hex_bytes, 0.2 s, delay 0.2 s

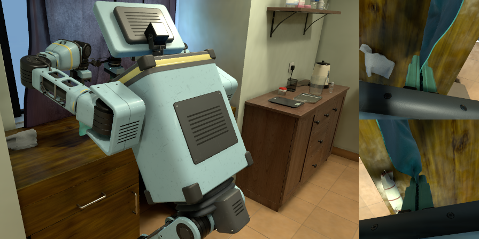R -332 374 1418, -12 98 12, -72 -17 68, 2. L -457 372 1288, -13 99 12, 72 17 -67, 2. Base. Camera 1399, 1 36 93, 100 -4 0

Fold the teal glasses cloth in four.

7F280183C800800800FFF8057F58497FF7D8804FFF800800800
